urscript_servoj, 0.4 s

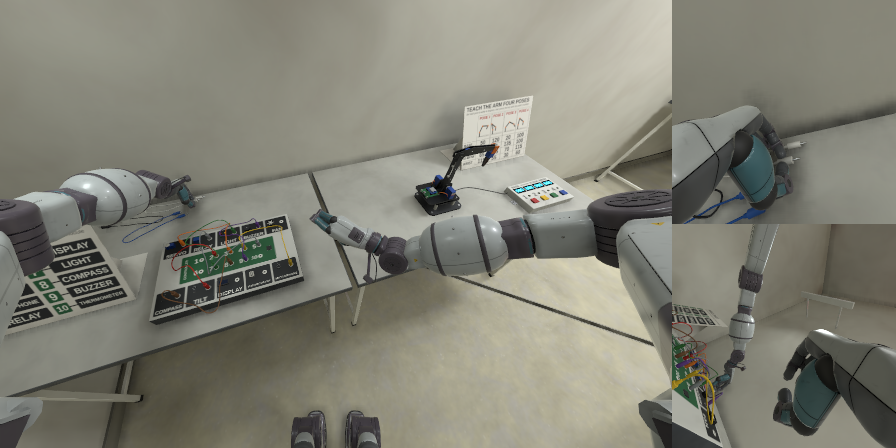R joints 83 43 -118 109 -101 -49 136, 582 55 201, 65 68 -33, -13 53 84, 6, tips 24 39 133, 26 77 135, 9 54 93. L joints 81 49 -103 44 77 -25 51, 845 645 18, 9 -13 -99, -82 -57 0, 0, tips 24 -43 133, 28 -68 135, 9 -55 80. Torso joints 547. Base. Head 0 51. Camera 134 0 740, 63 0 -78, 0 -100 0
servoj([1.4405, 0.7561, -2.0671, 1.8966, -1.7649, -0.8496, 2.3787]) # right
rq_move(242) # right
set_thumb([0.024, 0.039, 0.133]) # right
set_index([0.026, 0.077, 0.135]) # right
set_middle([0.009, 0.054, 0.093]) # right
servoj([1.4083, 0.8538, -1.7924, 0.7743, 1.3362, -0.4422, 0.8886]) # left
rq_move(255) # left
set_thumb([0.024, -0.043, 0.133]) # left
set_index([0.028, -0.068, 0.135]) # left
set_middle([0.009, -0.055, 0.080]) # left
set_torso([0.547])
set_base([0.000, 0.000, 0.0000])
set_head([0.0002, 0.8880])

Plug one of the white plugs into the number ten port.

servoj([1.4399, 0.7554, -2.0675, 1.8950, -1.7650, -0.8498, 2.3800]) # right
rq_move(241) # right
set_middle([0.009, 0.054, 0.092]) # right
servoj([1.4446, 0.8920, -1.7850, 0.8396, 1.3012, -0.4829, 0.9125]) # left
set_thumb([0.025, -0.047, 0.131]) # left
set_index([0.028, -0.063, 0.133]) # left
set_middle([0.009, -0.056, 0.078]) # left
set_head([-0.0014, 0.8850])
